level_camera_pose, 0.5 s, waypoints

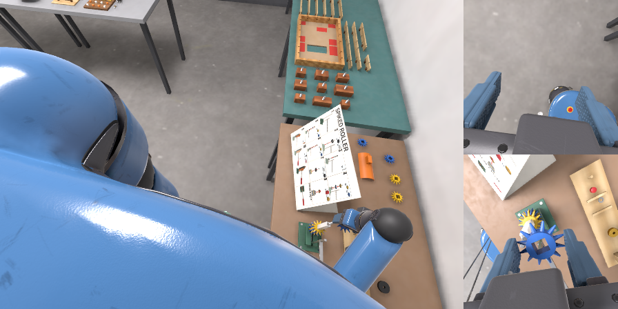R 376 698 98, 9 99 15, 89 -1 -46, 56. L -365 690 333, 8 91 41, 98 0 -19, 94. Base. Camera 1748, 0 89 45, 100 0 0
R594674275509599515589499454056 L409673333508591541598500481094 B500500500

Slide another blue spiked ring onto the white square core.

R587676276508598515589500454050 L409672333508591541598500481094
